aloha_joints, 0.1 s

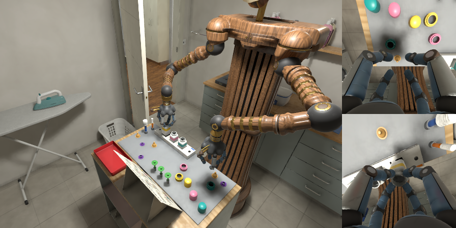R joints 86 56 -112 127 -130 95 25, 458 -324 151, 0 0 -100, -93 -37 0, 34, tips 0 -27 177, 28 0 178, 0 27 178, -28 0 178. L joints 43 89 -120 119 -107 65 36, 538 159 194, 0 0 -100, 71 -71 0, 50, tips 0 35 179, 35 0 179, 0 -35 179, -35 0 179. Torso joints 562. Base. Camera 1236 554 1058, -56 -60 -57, -74 67 2
[0.744, 1.559, -2.087, 2.084, -1.861, 1.134, 0.624, 0.26, 0.000, 0.035, 0.179, 0.035, 0.000, 0.179, 0.000, -0.035, 0.179, -0.035, 0.000, 0.179, 1.498, 0.978, -1.960, 2.217, -2.269, 1.656, 0.429, 0.17, 0.000, -0.027, 0.177, 0.028, 0.000, 0.178, 0.000, 0.027, 0.178, -0.028, 0.000, 0.178, 0.562, 0.000, 0.000, 0.000]

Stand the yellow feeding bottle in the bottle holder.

[0.744, 1.559, -2.087, 2.084, -1.861, 1.134, 0.624, 0.26, 0.000, 0.035, 0.179, 0.035, 0.000, 0.179, 0.000, -0.035, 0.179, -0.035, 0.000, 0.179, 1.500, 0.976, -1.972, 2.210, -2.279, 1.646, 0.427, 0.10, 0.000, -0.017, 0.173, 0.011, 0.000, 0.170, -0.001, 0.014, 0.172, -0.010, -0.002, 0.170, 0.562, 0.000, 0.000, 0.000]
